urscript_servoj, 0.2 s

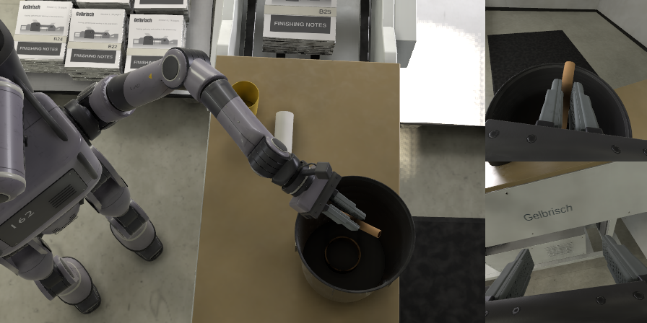R joints -11 43 62 142 -73 92 -12, 297 -324 1161, 65 59 -47, 67 -74 0, 94. L joints -34 144 36 59 -81 43 35, 661 454 1404, 87 28 -41, 30 -95 -1, 15. Torso joints 435. Camera 838 98 2827, -27 18 -94, 65 75 -4
servoj([-0.1995, 0.7447, 1.0867, 2.4794, -1.2819, 1.5999, -0.2120]) # right
rq_move(0) # right
servoj([-0.5863, 2.5196, 0.6360, 1.0285, -1.4066, 0.7570, 0.6166]) # left
rq_move(216) # left
set_torso([0.435])

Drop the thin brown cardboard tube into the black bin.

servoj([-0.2002, 0.7426, 1.0861, 2.4788, -1.2825, 1.6002, -0.2142]) # right
servoj([-0.5990, 2.5272, 0.6470, 1.0236, -1.4239, 0.7559, 0.6368]) # left
rq_move(229) # left
